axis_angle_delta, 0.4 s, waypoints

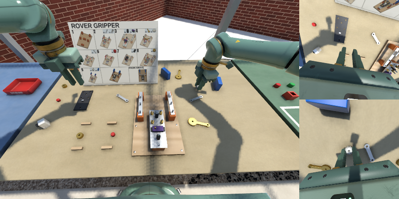R 589 -271 29, 0 0 -100, -99 -12 0, 20. L 500 271 151, 0 0 -100, 1 -100 0, 21. Base. Camera 183 -2 431, 62 -1 -78, -2 -100 0

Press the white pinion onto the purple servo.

right position: -1.1 1.1 5.4; rotation: 0.00 0.03 1.00 3.7; gripper: 0.9
left position: 0.0 0.0 0.0
base: 0.0 0.0 0.0
